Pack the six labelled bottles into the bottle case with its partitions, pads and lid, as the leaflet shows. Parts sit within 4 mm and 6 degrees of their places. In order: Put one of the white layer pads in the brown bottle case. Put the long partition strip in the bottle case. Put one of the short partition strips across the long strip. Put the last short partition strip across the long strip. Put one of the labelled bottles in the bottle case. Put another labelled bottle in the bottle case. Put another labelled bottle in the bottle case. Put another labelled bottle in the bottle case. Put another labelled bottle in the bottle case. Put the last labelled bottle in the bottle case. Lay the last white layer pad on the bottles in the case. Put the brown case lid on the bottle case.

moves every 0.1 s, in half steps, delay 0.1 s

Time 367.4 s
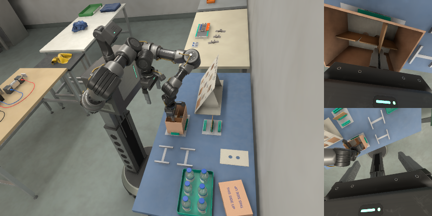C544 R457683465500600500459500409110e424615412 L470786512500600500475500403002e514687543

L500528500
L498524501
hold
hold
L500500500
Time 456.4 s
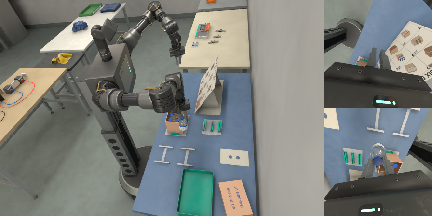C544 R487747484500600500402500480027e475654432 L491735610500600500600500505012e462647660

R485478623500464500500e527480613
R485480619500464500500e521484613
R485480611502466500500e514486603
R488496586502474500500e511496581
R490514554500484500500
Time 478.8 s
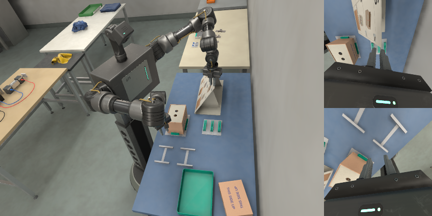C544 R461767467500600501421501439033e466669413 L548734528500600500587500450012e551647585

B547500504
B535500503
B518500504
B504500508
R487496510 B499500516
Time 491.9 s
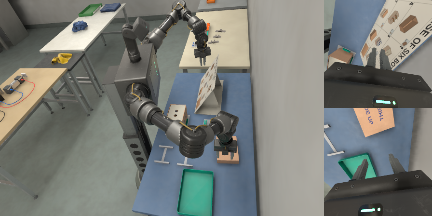C544 R534767410500600500596500473060e491675374 L539735589500600500600500502012e511647640

R498500496500502500500 B500500430
L498500500 B500500435
B500500446
R501498504 B500500462
L499500504 B500500480
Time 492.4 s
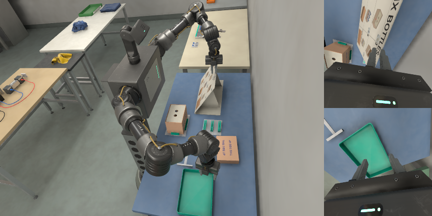C544 R511768389500600500589500453060e464675364 L551735564500600500598500482012e533647621

hold
R503498505500498500500 L499500506
hold
L500500502
hold
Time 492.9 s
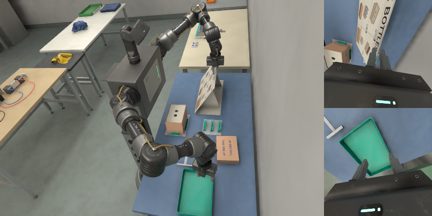C544 R509767388500600500588500452060e459675362 L552735562500600500598500480012e537647617

hold
hold
hold
R519508520500496500480 L508500480500520500528
R539520538500490500500 L516500453500542500500
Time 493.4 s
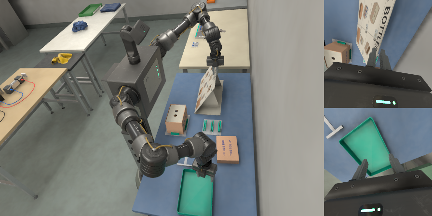C544 R509767388500600500588500452060e459675362 L552735561500600500598500479012e537647617

R563532562500484500500 L527500420500564500500
R575540570500480500500 L534502404500576500500
R583542578500478500500 L537502398500586500500e535484398
R583542580500478500500 L535502400500588500500e529484397
R584540582500478500500 L529508401500590500500e525490398
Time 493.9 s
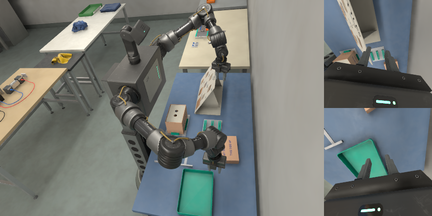C544 R527776405500600500594500467040e480681376 L560735540499600501566501425040e545644595

R582540582500478500500 L524516405498588498500e523500401
R581540578500478498500 L517528410498588498500
R576540573500480498500 L514536413498588498500
R555542553500484498500 L506548417500590500500
R532544532 L501554420500588500500
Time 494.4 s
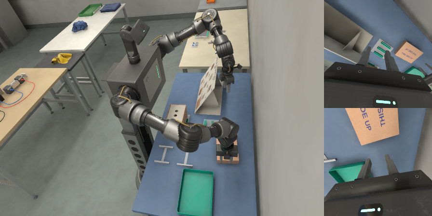C544 R544785421499600500598501482040e495686394 L564741520500600500507500400040e549645577

R510538510 L493564424500588500500
R502530502 L488572427500590498500e504534417
R500516498 L485578432500588498500e500538418
L483580430498590498500e499552422
L481582433498588500500e500566426
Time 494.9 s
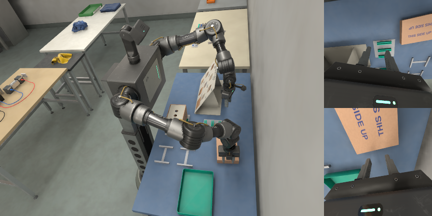C544 R546792423500600500599500484040e498692401 L562757503500600501439501421040e550653556

L483582432498588500500e496568427
L483582432500588500500e490572426
Re503496503 L481584432500588498500e482572428
R500500498 L481580434500586498500e481574432
L484574438498580498500e478570439
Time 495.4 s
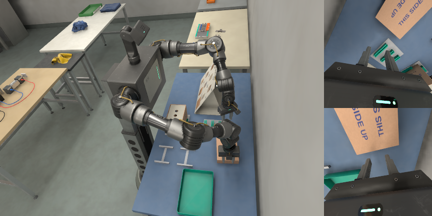C544 R546792423500600500599500484040e498693400 L557776487500600501402500480040e548669538

L489570457498558500500e484574456
L495556477500532500500e486558474
L496546493500514500500e491542488
L497532497
L500516500
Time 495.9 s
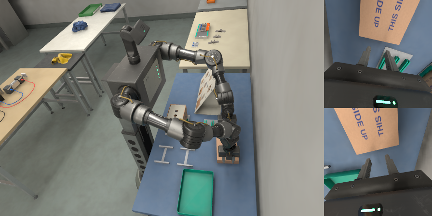C544 R546793423500600500599500484040e499692401 L555791479500600500401500516040e544684528

hold
hold
hold
R501516504500498500500 L500516498
R501532504 L499532494500498498500
R501548504 L497548495
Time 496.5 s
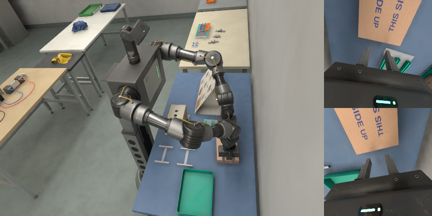C544 R546793423500600500599500484040e499692401 L555793479500600500401500516040e544686527

R502548500 L499548496e491552496
R500544500 L500544500
R500532500 L498534500
R500516508 L499518494
R501506514 L495506487
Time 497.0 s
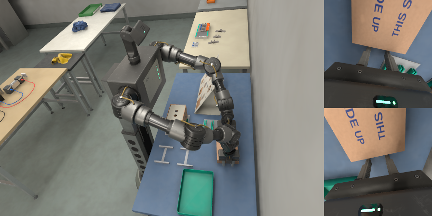C544 R546803424500600500599500485040e499700405 L555803479500600500401500515040e542696526

R501500516 L497500486
R501498514 L497500488
R502498508 L500500492
R502498508 L498500492
L498500492
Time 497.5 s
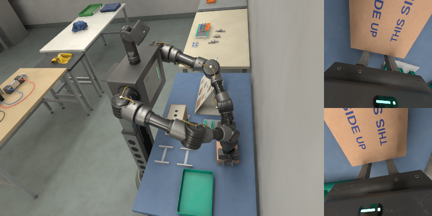C544 R547804426500600500599500485040e500701406 L555804476501600500401501515040e540697523

hold
hold
R502474510 L498474492
R502446510 L498448492
R504418507 L498418492
R500408508e502434479 L496406493
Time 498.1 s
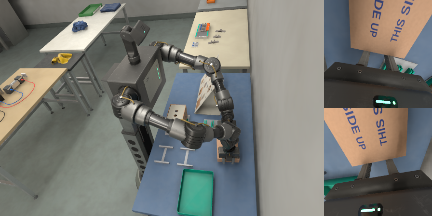C544 R547798426500600499599500485040e500698405 L555798476501600501401501515040e541694524

R502398508 L496398493
R502398508 L496398493
R502400508 L496400493
R502400510 L496402491498500502500
R500414508e499432494 L496414491
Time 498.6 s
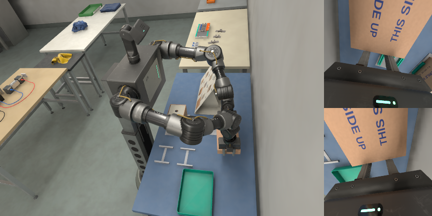C544 R547776426500600499599500485040e499683400 L555776476501600501401501515040e545677528

R500432510e500436502 L494432493e500456508
R500458510 L496458493
hold
hold
hold
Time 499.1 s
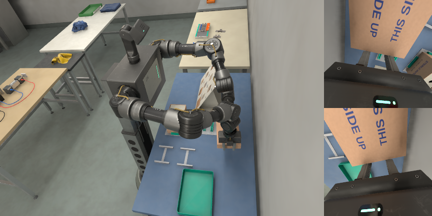C544 R547764426500600499599500485040e498671398 L555765476501600501401501515040e545668530

hold
B498500501
B489500507
B474500518
B458499529
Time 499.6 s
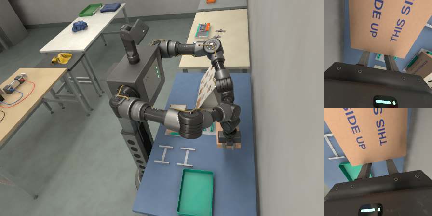C544 R545765429499600499599501487040e496671401 L552766480500600501401500513040e541668534

R491492518 L486492501 B447498536
B442498539
B443498537
R493494509 B450498533
B462499525
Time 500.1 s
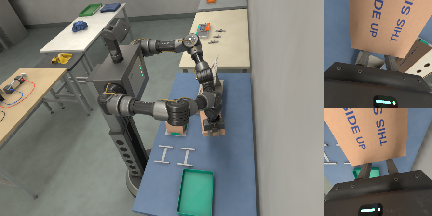C544 R528763453501600499600499499040e486671416 L529764504501600500400501501040e517668553

B478500513
R516512501 L515510483
R510506504
hold
hold
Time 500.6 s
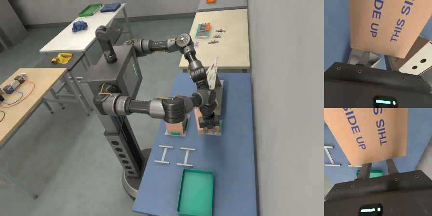C544 R525765457500600499600500502040e481671423 L524765509500600501400500497040e505668560

hold
hold
hold
hold
hold
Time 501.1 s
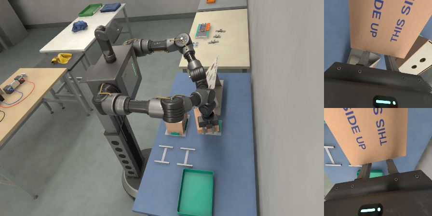C544 R524765458500600499600500502040e481671423 L523765509500600501400500497040e505668560

R473496525502502500500 L476496507498504500500
R446492542502506500500 L455494526498508500500
R423490559502510500500e496482492 L438492541498510500500
R413490566502512500500e498478500 L434492547498512500500
R409492568502512500500e500484504 L430492549498514500500
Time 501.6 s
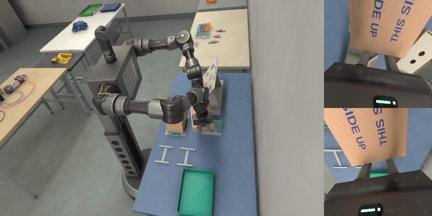C544 R514764464500600498600500498040e481670421 L516764515501600501400501502040e506667567

R407492570504514500500e505498512 L428492547498514500500
R405494568504514500500e507502516 L426492547498514502500
R405494568504514500500e509490528 L426494547498514502500
R407496568504512502500e512484544 L426498547498514502500
R409494570502512502500e516484553 L428496547498514502500
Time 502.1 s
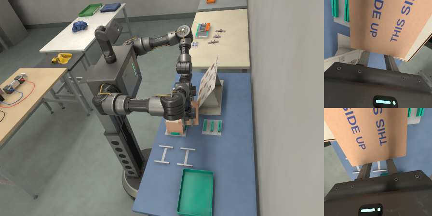C544 R493763478500600499599499487040e482668424 L500763528501600500401501513040e507664580

R407496572502514502500e519496561 L426498549500514502500
R409500568504514500500e517508563 L428502547498514502500
R424508557504510500500 L440510537498512500500
R444516544504508500500 L453518524498508502500
R467524529 L472526511
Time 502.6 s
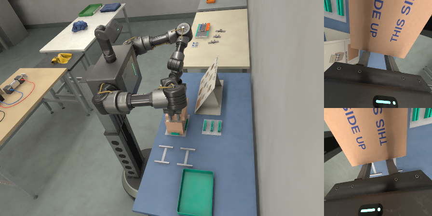C544 R472764492500600498597500477040e486669440 L484765541501600500403501523040e508665587

R487524519 L486524499500502502500
R498518510 L496516492
hold
hold
R500498510
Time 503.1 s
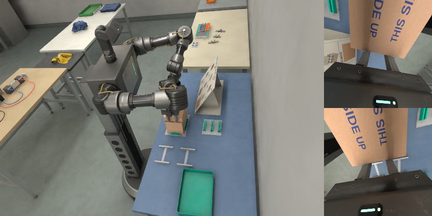C544 R470767493499600499597500476040e486672442 L483768542500600501403500524040e508668587

hold
L498500492
hold
R502500508506500500500 L498498490500500500500
R502508508512500503500 L498494490506500504500
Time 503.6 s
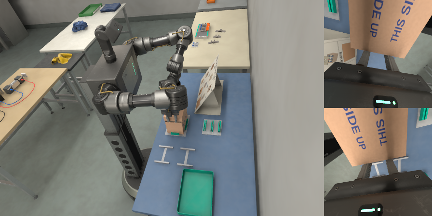C544 R470768493499600499597500476040e486672441 L482768542500600501403500524040e508668587

R504516508518502505500 L500492490512500507500
R504520508516502507500 L499498488512500507500
R504518506512502505500 L499506488508500506500
R502516508 L498512490
R501510514 L496510496
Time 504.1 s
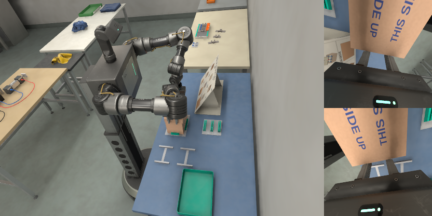C544 R470771492495600507597506476040e485677434 L483768542496599510403494524040e508667582

R495504520 L492506504
R493502524 L488504507
R495506518 L490508502
R499510514 L494512498
R501512512498500496500 L498518496494500496500
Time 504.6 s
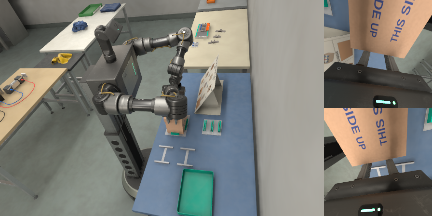C544 R469773494495600507597506476040e485679435 L482770544496599510403494524040e508669583

R502510510494500492500 L498522494490502492500
R502510508494500490500 L500524492488500491500
R504514508496500492500 L500526490490500492500
R504524506498500494500 L499530488
R504530506 L500532490
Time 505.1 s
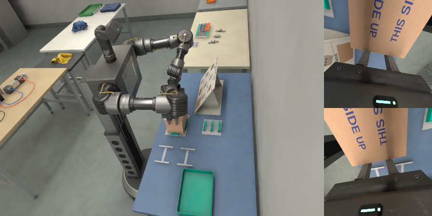C544 R469777494500600501597500476040e486682441 L482777544502600504403501524040e508676585

R502530508 L500528490
R502522508 L498522492
hold
hold
hold
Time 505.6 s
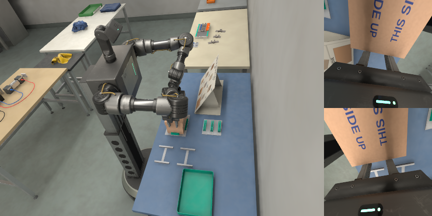C544 R470781494501600501597500476040e486685441 L482781543502600504403501524040e508679585

R500502500e500496496 L500500502
R498498490 L503496512
R495484482 L505482520
R495466480 L505464520
R495442484 L503442514e499442522
R495428484 L501426514e495428520
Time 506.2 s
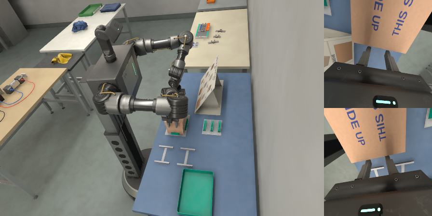C544 R469779492501600502597500476040e486683439 L483778546502600503403501524040e508677588

R495412482 L503410516e491414526
R493408480 L501408520e485414535
R495410482 L505410518e483416533
R495430486 L503430516e485434529
R496462492 L500462508e493464516
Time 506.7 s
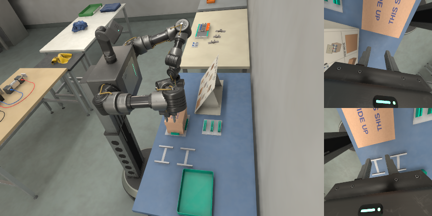C544 R468758487502600502597499476040e483662433 L484757550502600502403501524040e505656596

Le496486508
hold
R502502500
hold
hold
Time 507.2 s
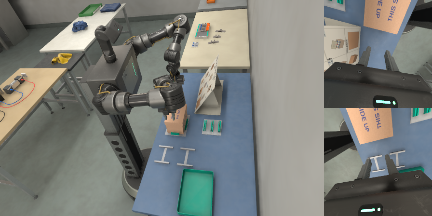C544 R468755486501600502597499476040e483660432 L484754551501600503403501524040e505654596

hold
hold
hold
hold
hold
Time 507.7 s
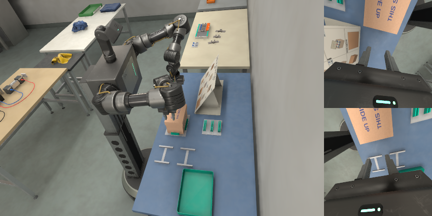C544 R468755487501600502597499476040e483660432 L484754551502600503403501524040e505654596

L500498500
hold
hold
hold
hold
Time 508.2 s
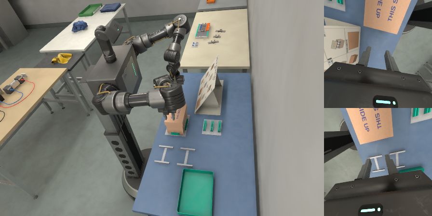C544 R468755487501600502597499476040e483660432 L484753551502600503403501524040e505654597

hold
hold
hold
hold
hold
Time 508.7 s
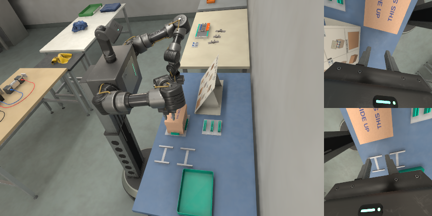C544 R468755487501600502597499476040e483660432 L484753551502600503403501524040e505654597

done
